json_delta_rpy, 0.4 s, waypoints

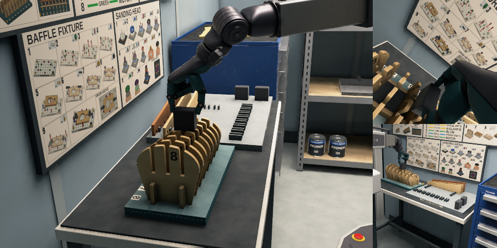R 784 287 200, 0 0 -100, 99 -13 1, 25, tips 14 15 122, 15 77 123, 7 32 69, -8 29 64, -17 31 56. Base. Camera 625 1204 518, 16 -92 -36, -99 -15 -4

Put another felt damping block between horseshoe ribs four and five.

{"arm": {"position": {"x": -0.6, "y": 4.0, "z": -4.0}, "rotation": {"roll": 0.3, "pitch": 0.4, "yaw": 0.6}, "grip": 0.11, "thumb": {"thumb_x": 1.1, "thumb_y": 14.0, "thumb_z": -3.0}, "index": {"index_x": 2.8, "index_y": -17.0, "index_z": -1.9}, "middle": {"middle_x": 0.0, "middle_y": 0.1, "middle_z": 0.0}, "ring": {"ring_x": -0.4, "ring_y": 0.2, "ring_z": -1.7}, "little": {"little_x": 1.1, "little_y": -0.8, "little_z": 1.2}}, "base": {"forward": 0.1, "left": 0.0, "turn_left": 0.0}}
